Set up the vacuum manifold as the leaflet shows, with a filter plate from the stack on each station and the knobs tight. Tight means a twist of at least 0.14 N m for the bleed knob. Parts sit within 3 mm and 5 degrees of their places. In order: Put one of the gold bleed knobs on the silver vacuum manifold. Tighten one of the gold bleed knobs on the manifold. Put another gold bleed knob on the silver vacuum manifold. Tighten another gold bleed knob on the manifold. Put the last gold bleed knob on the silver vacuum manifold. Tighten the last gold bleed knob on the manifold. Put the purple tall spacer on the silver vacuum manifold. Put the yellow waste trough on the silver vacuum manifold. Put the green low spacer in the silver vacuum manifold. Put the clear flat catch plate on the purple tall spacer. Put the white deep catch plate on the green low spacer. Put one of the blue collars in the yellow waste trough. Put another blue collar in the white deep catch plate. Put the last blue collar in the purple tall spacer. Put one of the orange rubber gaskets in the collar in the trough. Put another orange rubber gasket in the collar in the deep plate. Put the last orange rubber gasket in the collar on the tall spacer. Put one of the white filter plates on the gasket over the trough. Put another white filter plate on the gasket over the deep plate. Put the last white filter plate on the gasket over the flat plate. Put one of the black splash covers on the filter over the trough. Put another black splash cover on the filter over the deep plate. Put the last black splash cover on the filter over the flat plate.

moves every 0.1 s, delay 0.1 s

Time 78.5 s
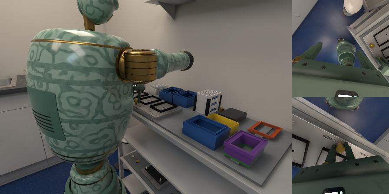C519 R490589477500600501404500529026e550520440 L417549523500600500597500474110e349505503

R500499500501551502500
R500499500501552501500
R500499500501552501500
R500499500501551501500
R500499500501552501500
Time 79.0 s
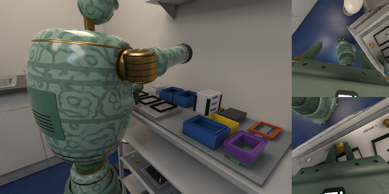C519 R490589476500600500473500596026e548512441 L417549523500600500597500474110e349505503

R500499500502552501500
R500499501501553500500
R501499501501552500500
R501499501501552500500
R501499501501552500500
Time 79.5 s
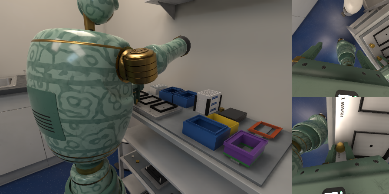C519 R489589476499600501566500575026e545503442 L417549523500600500597500474110e349505503

R501499501501552500500
R501499501501551500500
R501499501501552501500
R501499501501552501500
R501499501501551501500
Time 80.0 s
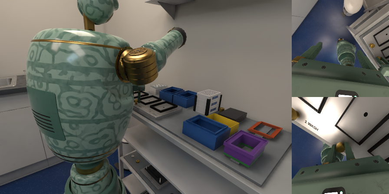C519 R489589476500600501599501486026e539494443 L417549523500600500597500474110e349505502

R501499501501552501500e483480501
R501499501501551501500
R501499501501543501500
R501499501501536501500
R501499501501529500500
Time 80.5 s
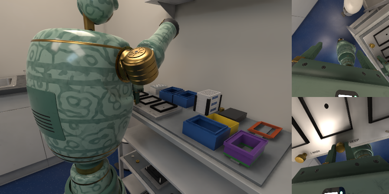C519 R489589476499600500547500412026e530485443 L417549523500600500597500474110e349505503

R501499501502524500500
R501499501502520500500
R501499501501516500500
R501499501501510500500
hold
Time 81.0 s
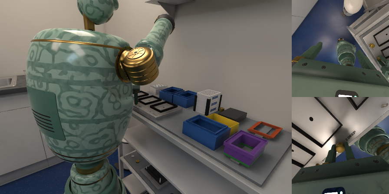C519 R489589476499600500505500400026e525481443 L417549523500600500597500474110e349505503

hold
R500500500500500500500
hold
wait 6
R500500500500500500516
hold
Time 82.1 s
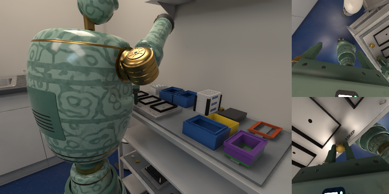C519 R489589476499600500502500400026e525481443 L417549523500600500597500474110e349505502

hold
hold
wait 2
R500499499501500500500
hold
hold
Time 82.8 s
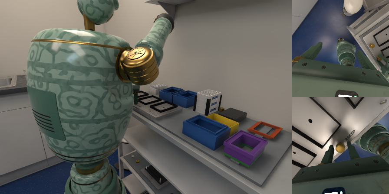C519 R489589476499600501501501400042e525481443 L417549523500600500597500474110e349505502

R500498500
R501490500
R501480500
R500468500
R500459499
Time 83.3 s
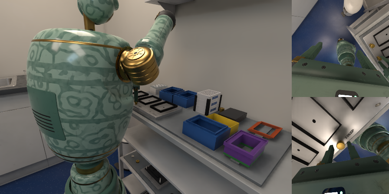C519 R489583476499600501502501400042e526478441 L417549523500600500597500474110e349505502

R503453498
R509453497500501500500
R523465495500505501500
R538481492501509502500
R547493489501511502500
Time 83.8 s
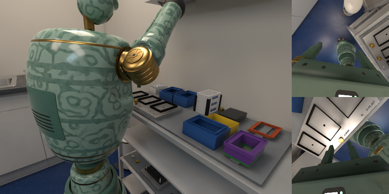C519 R496561475498600502497502400042e533467428 L417549523500600500597500474110e349505502

R550498488501511502500e536506470
R550499488501510502500e539513470
R551500488500510502500e539518468
R552500488501511502500e536520466
R552500488501511502500e533523466
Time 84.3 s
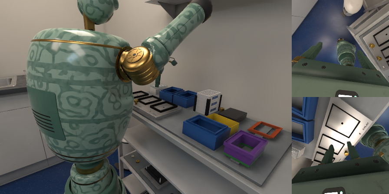C519 R524560471493600505477504403042e553471412 L417549523500600500597500474110e349505502

R551499488501511502500e530526466
R551500488501511502500e526529468
R551500489501510502500e520526470
R552499489501510502500e516525473
R550499488501511502500e513524477
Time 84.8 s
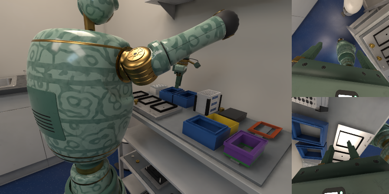C519 R552560466489599510458504409042e570486394 L418549523500600500597500474110e349505502

R551499488501511502503e509518480
R550499489501510502500e507518484
R550500489501510502500e506518487
R550500489501511502500
R551499489501511502500e503512496
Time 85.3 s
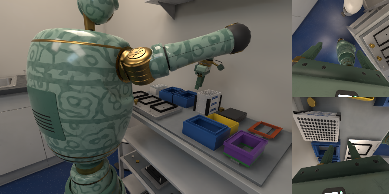C519 R580559461486598514440503420045e576497384 L418549523500600500597500474110e349505502

R550499489501511502500e503512501
R549499490501511502500e502510506
R549499490502511501500e503510510
R545501491502511501500e502513514 Le500500500
R537509493501508501500
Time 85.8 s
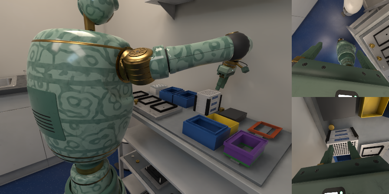C519 R608559457485597520425501434045e577503385 L418549523500600500597500474110e349505503

R527518495500505501500
R515520498e500516509
R506518500
R502510500
R500502501
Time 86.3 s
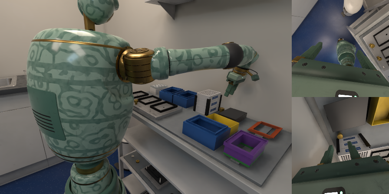C519 R619568455484597521421500439045e577511392 L418549523500600500597500474110e349505503

hold
hold
hold
hold
R499508501
R498518503
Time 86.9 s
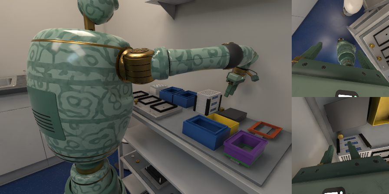C519 R619568455485597521421500439045e577511392 L418549523500600500597500474110e349505503

R497524504
R497525505
R496525505
R495525505
R496525505
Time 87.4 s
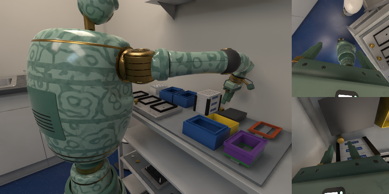C519 R617581457485597521421500439045e577517394 L418549523500600500597500474110e349505503

R497525504
R497519504501500500500
R497513503
R498507501
hold
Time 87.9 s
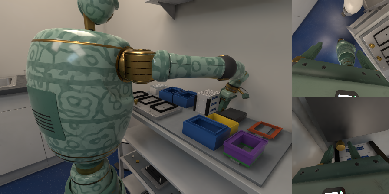C519 R616592460484596521421500439045e577523396 L418549523500600500597500474110e349505503

hold
R500499499500500500468
hold
hold
hold
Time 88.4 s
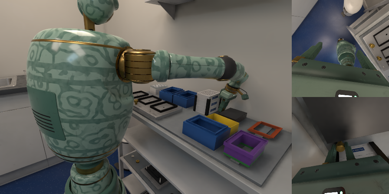C519 R615593460484596521421501439026e577523396 L418549523500600500597500474110e349505503

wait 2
R500490500
R500478500
R500465500
R499456500e500476495
R500449500
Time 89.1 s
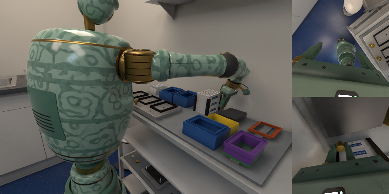C519 R616584460485596521421501439026e577519395 L418549523500600500597500474110e349505503

R498447500500499500500
R492453499500492500500
R485463498500482500500
R479478498499470501500
R475489498499459501500
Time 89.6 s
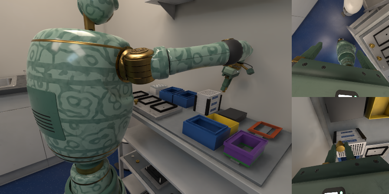C519 R612559459483597520429502429026e577507392 L417549523500600500597500474110e349505503

R473497497500454501500
R472500496500453501500
R471500495499453501500
R471500496499454500500
R471501496500453501500
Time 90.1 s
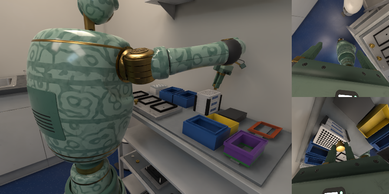C519 R598557457475597501505502400026e577508394 L418549523500600500597500474110e349505503

R472501496499454501500
R474500496499454501500
R475500497500453501500
R477500497500454501500
R479500497499454500500
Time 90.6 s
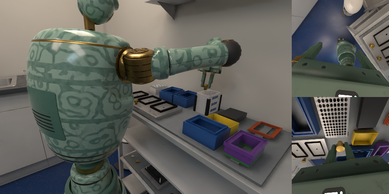C519 R584557454485597482580502440026e577509394 L418549523500600500597500474110e349505503

R481500498499454500500
R481500499500455501500
R481500499500454501500e500501500
R481499499500455500500e500499499
R480499500500455500500e501504497
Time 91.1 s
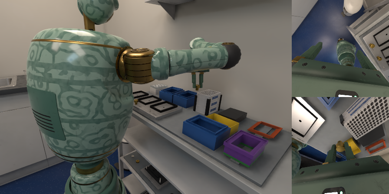C519 R573557452505597477597501524026e577511394 L418549523500600500597500474110e349505502

R481500501500454500500e501505497
R481500501500454500500
R480499501500456500500
R479500501500455500500
R479500501499454500500
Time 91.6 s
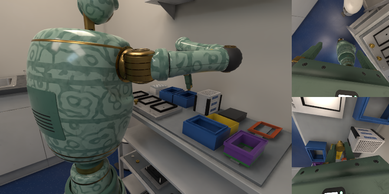C519 R563557452522597490544499590026e578514392 L417549523500600500597500474110e349505502

R478500501499454500500
R478500502500454501500
R478500502500455501500e499525497
R477500501500455500500
R476500501500454500500
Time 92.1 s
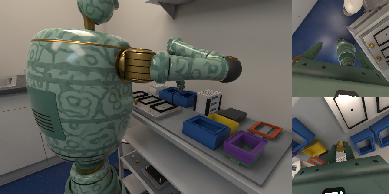C519 R551557453522597511459499591026e578525390 L417549523500600500597500474110e349505502

R475500501500454500500
R473500501500454500500
R471500500500454500500
R470500499500454500500
R470500499500455501500
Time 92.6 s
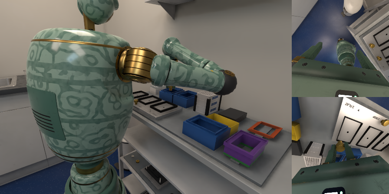C519 R537558452507597525404500527026e576536391 L418549523500600500597500474110e349505502

R470500499500455501500e496511510
R470500498500454500500e498505510
R471500497501454500500e496505513
R472501497501454500500e495505515
R476504497500455500500e494507516
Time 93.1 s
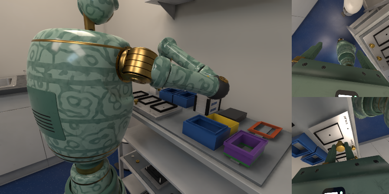C519 R520558451486597521418501443026e573542397 L418549523500600500597500474110e349505503

R480510497500459500500e494509513
R485527497500476500500e491522502
R490543498500491500500
R495546498
R499540499
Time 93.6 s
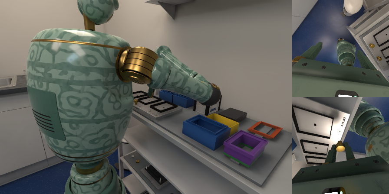C519 R511570449477597510462500408026e568553400 L417549523500600500597500474110e349505503

R500528499
R500516499
R501506500
R501502500
hold
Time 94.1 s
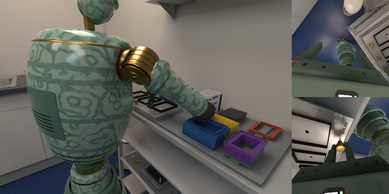C519 R511583449477597510462501408026e563564394 L417549523500600500597500474110e349505503

hold
hold
R499501499
R498504500500501499500
R498505500
R499505500
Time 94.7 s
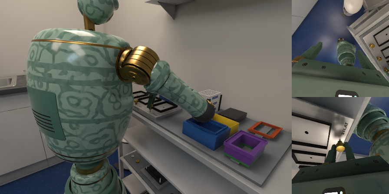C519 R510584449477597511461501408026e562565393 L418549523500600500597500474110e349505503

R500505500
R500505499
R500506499
R503500499500500501500
hold
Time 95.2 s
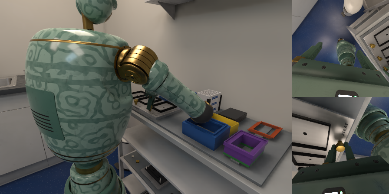C519 R510586449479597510461501408026e561566392 L416549523500600500597500474110e349505502

R502499499
hold
hold
R502500499
Re503496500
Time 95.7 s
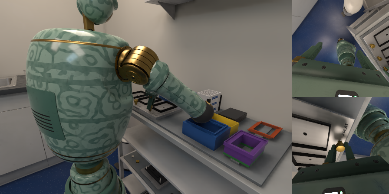C519 R510586449478597510461500408026e561566392 L417550523500600500597500474110e349505503

hold
Re498502500
R502500499
R502503499
R502505499
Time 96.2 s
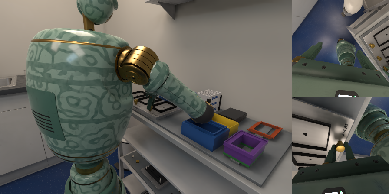C519 R510586449478597510461501408026e561566392 L417549523500600500597500474110e349505503

R502506499
R502499499
hold
hold
hold
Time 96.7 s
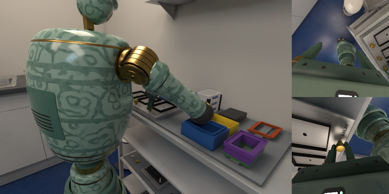C519 R510587449478597510461500408026e561567392 L417550523500600500597500474110e349505503

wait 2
Re503496500
hold
R501500499
R501499499
R501496499
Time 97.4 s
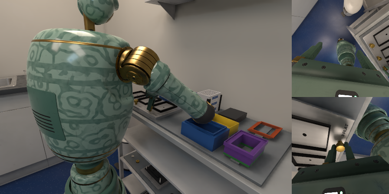C519 R510587449477597511460501408026e562566392 L417549523500600500596500474110e349505503

R501494500
hold
hold
R501501500501500500500
R501503500
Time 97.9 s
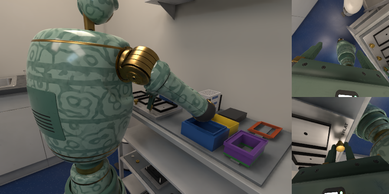C519 R510585449477597510461501408026e563564393 L417549523500600500597500474110e349505503

R501505500
R501505500
R501505500
R501505500
R501500499500500500500
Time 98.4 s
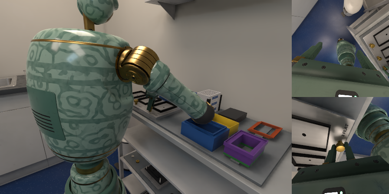C519 R510587449477597511461501408026e561566391 L417549523500600500597500474110e349505502

hold
hold
L500499499
hold
hold
R500499499
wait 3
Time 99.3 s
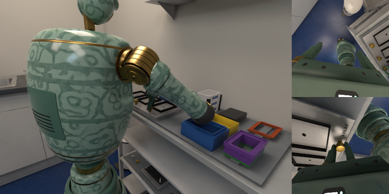C519 R510587449477597511461501408026e562566391 L418549523500600500597500474110e349505503

hold
R500500499500500500510
hold
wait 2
R500500500498500496500
R501500500495500490500
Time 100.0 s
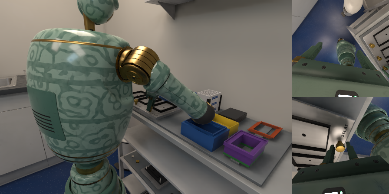C519 R510587449477597511461501408036e562566391 L418549523500600500597500474110e349505503

R501499500494500486500
R501499500493500485500
R501499499495492488500
R501499499498478494500
R500499499499469499500
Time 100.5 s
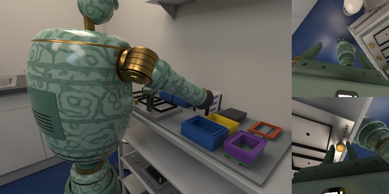C519 R511588449500600502465501406036e564556405 L417549523500600500597500474110e349505503

R500500499499467500500e493512499
R500500500500473500500
R499500500500487500500
hold
hold
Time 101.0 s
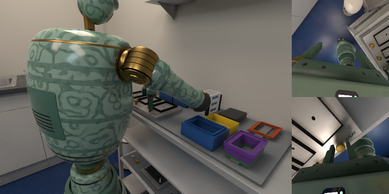C519 R511587449501600501512501401036e562559406 L417549523500600500597500474110e349505503

R500500500500500500495
hold
R500500499
hold
hold
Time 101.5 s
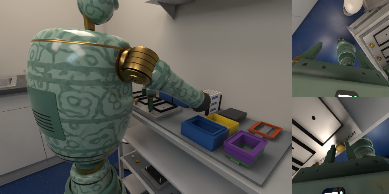C519 R511588449501600501513501401031e562559406 L418549523500600500597500474110e349505503

R500499500500501500482
hold
hold
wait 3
Re506491501
Re511481502
